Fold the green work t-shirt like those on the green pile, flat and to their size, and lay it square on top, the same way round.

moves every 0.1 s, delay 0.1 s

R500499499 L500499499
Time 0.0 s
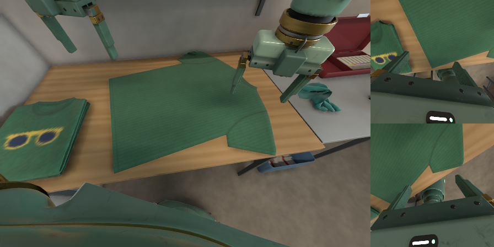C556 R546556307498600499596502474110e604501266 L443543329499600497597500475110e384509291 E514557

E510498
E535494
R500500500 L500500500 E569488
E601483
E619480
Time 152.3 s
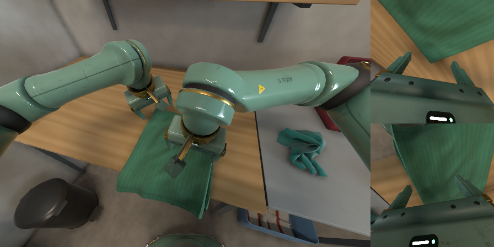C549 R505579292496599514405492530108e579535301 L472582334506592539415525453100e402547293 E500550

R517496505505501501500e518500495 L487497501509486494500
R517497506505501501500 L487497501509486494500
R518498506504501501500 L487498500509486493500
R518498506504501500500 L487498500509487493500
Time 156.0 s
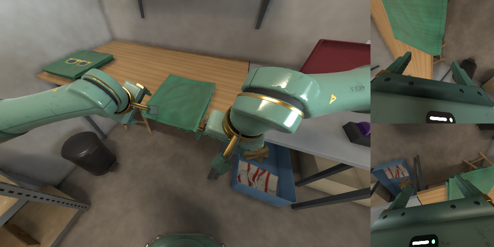C549 R523577298494595530406485532108e598534294 L459580335500575566452558434100e389551284 E500550

R498501499499499501500
R495503497499497501500
R492504496498494502500e499503501
R489505494497492503500e500503501
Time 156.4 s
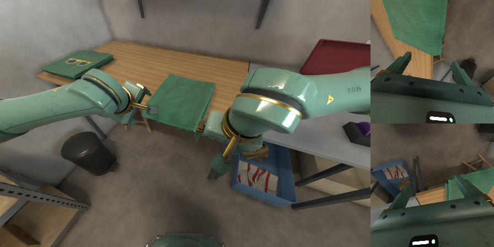C549 R521578297492596528405484528108e598535294 L459580335500575566452558434100e390551283 E500550

R487507492495491505500e501503499
R483508490494489506500e500505500
R480508488494487508500e500507500
R477509486493486510500e500509500
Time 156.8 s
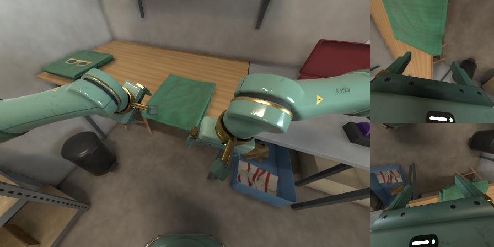C549 R514582294480596518404478514108e597537294 L459580335500575566452558434100e390551284 E500550

R474508483492486512500e500509500
R471506480491485514500e500510500
R469503477490485516500e500511500
R467500476489486519500e500512499
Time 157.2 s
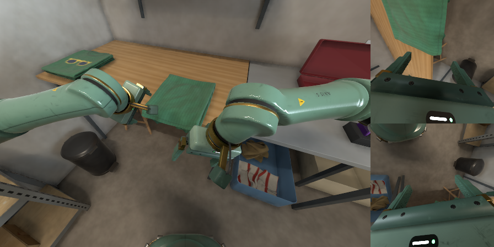C549 R503585286461592500408461498108e597540294 L459580335500575566452558434100e390551283 E500550

R465496476489487522500e500513499
R465492477489489524500e500514498
R464487479489492526500e500515498
R464482483488495528500e500515498
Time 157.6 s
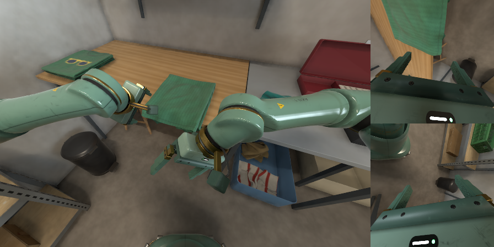C549 R488582277435573479426433493108e596546294 L459580335500575566452558434100e390551283 E500550

R466477488488499529500e500516498
R468474496489503529500e500517498
R471472504490507530500e499517497
R475472513491511530500e499518496
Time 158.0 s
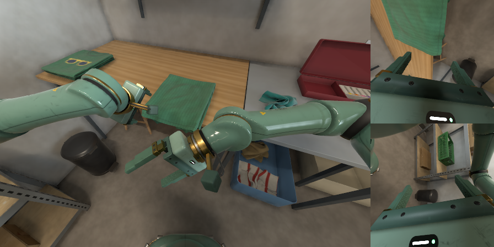C549 R475573275412537472459409507108e595552294 L459580335500575566452558434100e390551283 E500550

R480474521491515528500e499519496
R485478527490518525500e497520496
R490483533490522523500e496520496
R496489537490525521500e496520495
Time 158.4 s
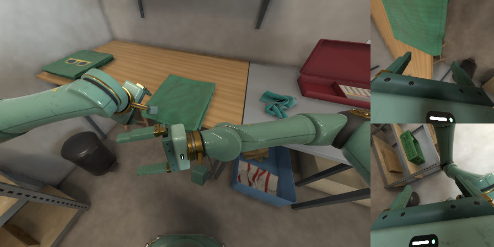C549 R469564285400500493498403525108e594559292 L459580335500575566452558434100e390551283 E500550

R502498541491527517500e495520495
R508506542492529513500e495520494
R514514542492530509500e495520494
R519521540493531505500e495519493
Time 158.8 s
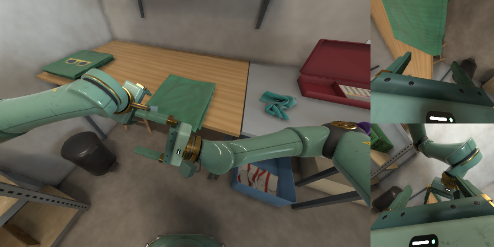C549 R472566302407482533528409531108e593567290 L459580335500575566452558434100e390551283 E500550

R524527537494531502500e495519493
R527531532495530498500e495518493
R530534526496529495500e495518493
R532534520497528493500e495516493
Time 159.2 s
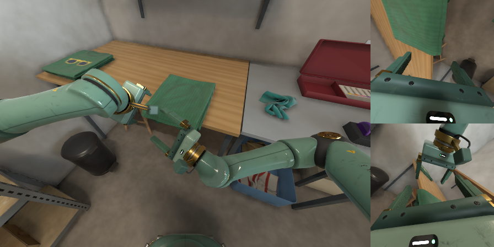C549 R483579315428487569538410523108e591574287 L459580335500575566452558434100e389551283 E500550

R533534515497526491500e495516492
R532532510497524489500e495515492
R530530505498521487500e495514493
R528526501499519487500e495512493
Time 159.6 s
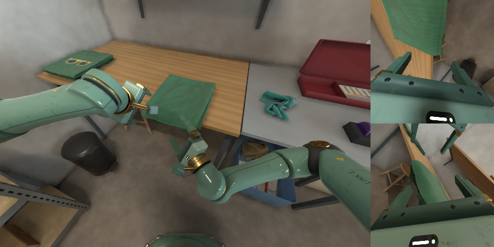C549 R496592319454498589530406514108e589580284 L459580335500575566452558434100e389551283 E500550

R526524498499517487500e496512493
R524520497499514487500e496510494
R521517496500512488500e497509495
R518513496500510490500e497508495
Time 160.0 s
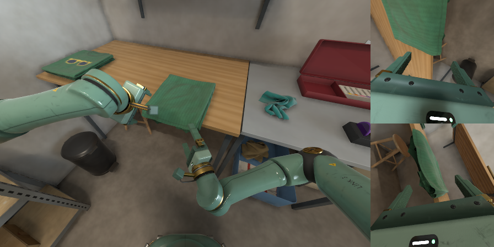C549 R506600317473505596515402510108e588583282 L459580335500575566452558434100e390551283 E500550

R514510495500508491500e497507495
R511507495500506493500e498506496
R508505496500505495500e498504497
R505503497500503496500
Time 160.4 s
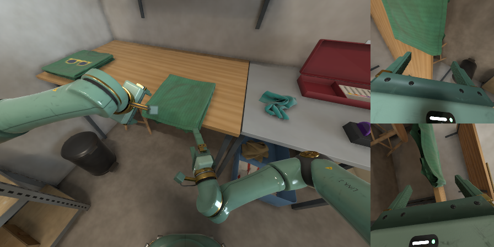C549 R510604316483508598506401509108e587586281 L459580335500575566452558434100e390551283 E500550

hold
R501500499
hold
hold
hold
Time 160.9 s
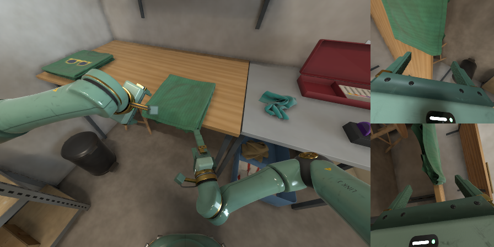C549 R511604315484508598504400509108e587586280 L459580335500575566452558434100e390551283 E500550

R500500500
L500500500500500500494
L500500499502499499500
L501501499504498498496
L501503499506497497500
L502504500508496495500
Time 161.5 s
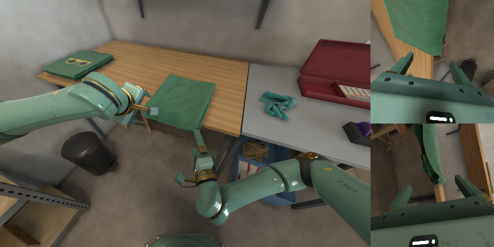C549 R511604315484508598504400509108e587586280 L459580335500572569455561435090e389553283 E500550

L502507499510495494500
L502508499512494493500
L502509499513494493500
L502510500514494492500
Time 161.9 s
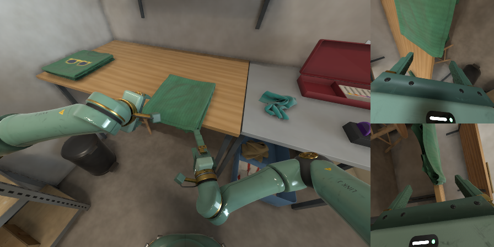C549 R511604315484508598504400509108e587586280 L460584335500561579465574443090e389560280 E500550

L502511499514494492500
L502511499513494493500
L503512499513494493500
L502512500514494493500
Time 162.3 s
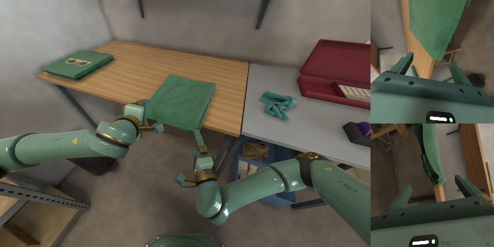C549 R511604315484508598504400509108e588586280 L461589335499545589479587456090e390570276 E500550

L502513500513495493500
L502514499512497495500
L503515499511498496500
L503516499511498497500
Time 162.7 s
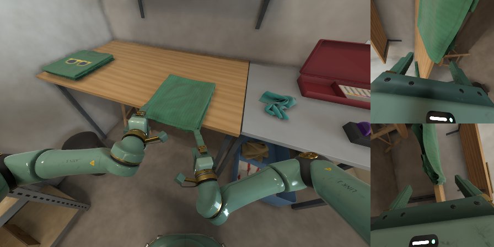C549 R511604315484508598504400509108e587586280 L462595335496529596489595471090e392577273 E500550

L502517500511498497500e507513496
L502518500511498497500e507512497
L503516499509499497500
L503513499508499497500
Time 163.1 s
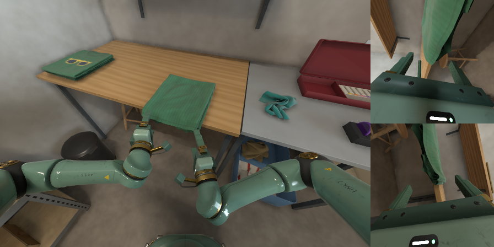C549 R511604315484508598504400509108e587586280 L463602335494514599494599486090e395582271 E500550

L502510499506499498500
L501507500504499499500
L500504500
L500501499
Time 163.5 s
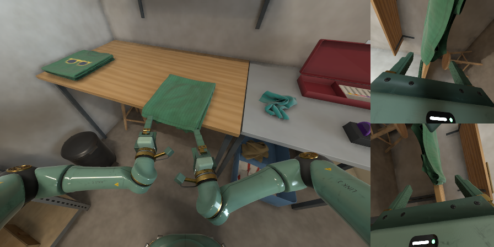C549 R511604315484508598504400509108e587586280 L464606336493506600497600493090e397585270 E500550

hold
hold
R498499501501501500494 L499500501501500500504
R496499503 L498500503
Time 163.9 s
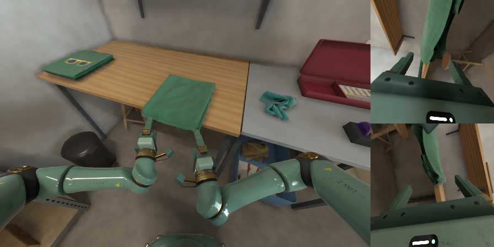C549 R511604316484507598504400508102e587586280 L464606336493506600497600494094e397585270 E500550

R494500506501500500494 L497501506501500499500
R494501509502500499500 L496502508502500499500
R493500512503500499494 L496502510503500499500
R492500513503500499500 L497501511503500499500
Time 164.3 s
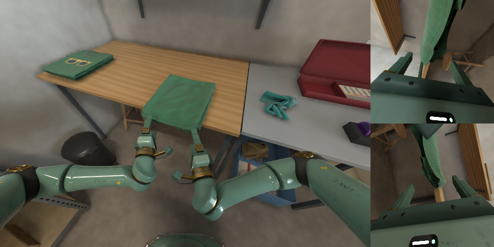C549 R508604319485505599503400505090e584586282 L462607339493503600498600497094e397584270 E500550

R493500514502500499500 L498501512502500499500
R495500514502500499500e493493508 L498500513502500499500
R496499515e494492509 L499499514
R497500516501500500500e496492508 L500499515
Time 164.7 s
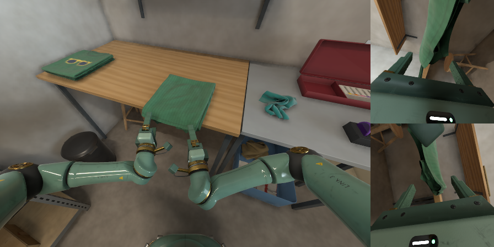C549 R505605325485502599502400502090e581584285 L462607345493500600500600500094e398584272 E500550

R499499517 L501500516
R499499518 L502500517e505494510
R500499520 L502500517e506494510
R500499520 L502500517e507495509
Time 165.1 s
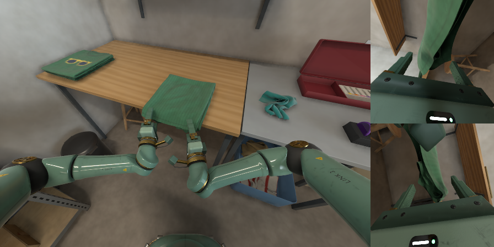C549 R505604333485501599502400502090e580580288 L462607352493500600500600500094e400582276 E500550

R501499519 L503499517
R502499517 L503499515
R503499514 L503499512
R503499509 L502499508
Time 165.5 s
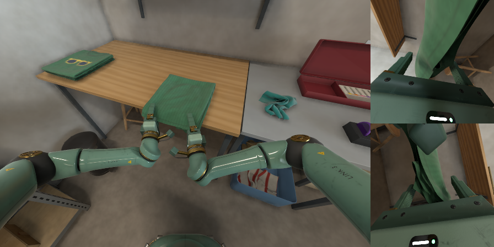C549 R506604341485501599502400502090e580577290 L463607358493500600500600500094e403581279 E500550

R501500504 L501499504
hold
hold
hold
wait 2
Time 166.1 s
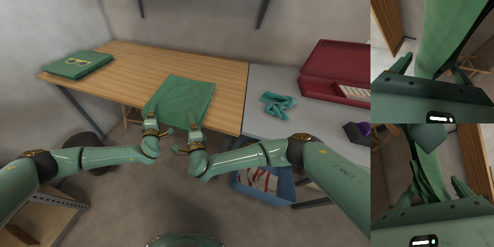C549 R506604342485502599502400502090e580577290 L464607360493501600500600499094e403580279 E500550

R500499499
hold
R500499499
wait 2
R500499500500500500497 L500499499501500500497
R500499500500500500508 L500498499501500500496
R500498500500500500497 L500498498
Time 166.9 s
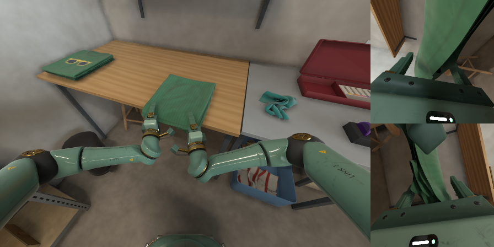C549 R506604342485502599502400502087e580577290 L464607359493500600500600500090e403581279 E500550

L500497498500500500497
R500498500500500500497
L500497499500500500497
R500498499500500500497 L500497498
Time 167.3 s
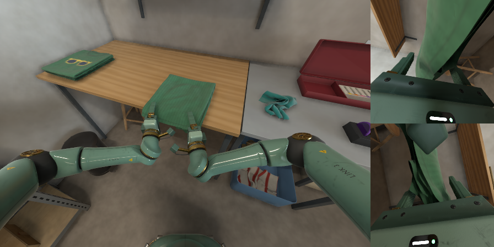C549 R506604342485502599502400502081e580576290 L464606359493500600500600500084e403580279 E500550

R500498497 L500497497500500500497
R500497497500500500497 L500497496
R500498496 L499497496500500500497
R500498496500500500497 L499497496
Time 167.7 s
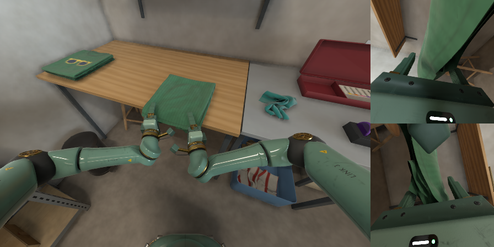C549 R506603341485502599502400502075e580577290 L464605358493500600500600500078e402580279 E500550

R500498495 L499497496500500500497
R500497495501500500497 L500497495
R500497494 L500497494500500500497
R500498494500500500497 L500497495
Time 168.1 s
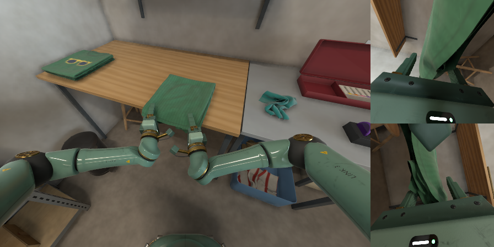C549 R506602339485501599502400502069e581577289 L463604356493500600500600500072e401580278 E500550

R500498495e500498501 L499497495500500500497
R500498497500500500497
R500498498 L499498498501500500497
R500498498500500500497 L500498499
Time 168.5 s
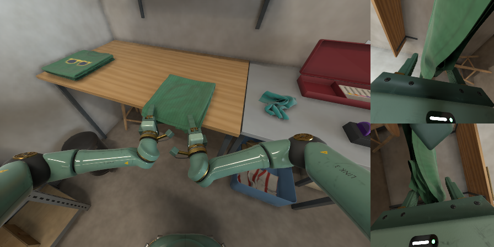C549 R506602338485502599502400502063e581577290 L463604355494500600500600500066e400580277 E500550

R500498498 L500498498500500500497
R500498498500500500497 L500497499
R500498499 L500498499500500500497
R500498499500500500497 L500498499
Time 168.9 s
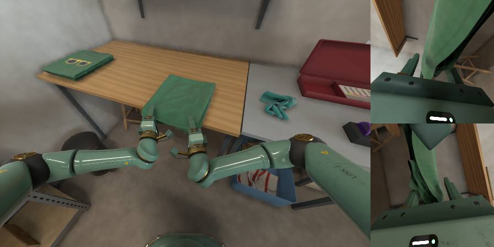C549 R506601337485502599502400502057e581577290 L463603354494500600500600500060e400580277 E500550

L500498499500500500497
R500499499500500500497
R500499500 L500499500500500500497
R500499500500500500497 L500499499
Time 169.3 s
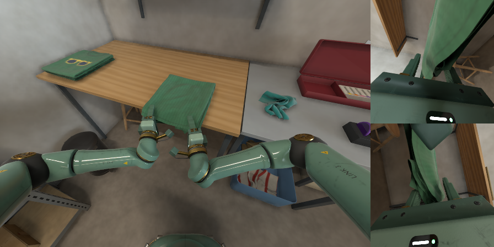C549 R506601337485502599502400502051e581577289 L463603354494500600500600500054e400580277 E500550

L500499499500500500497
R500499499501500500497
L500499500500500500497
R500499499500500500497
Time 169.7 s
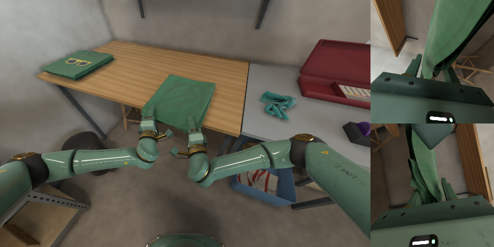C549 R506601337485501599502400501045e581577289 L463603354494500600500600500048e400580277 E500550

L500499500500500500497
R500499500500500500497
L500499499500500500497
R500499500500500500497
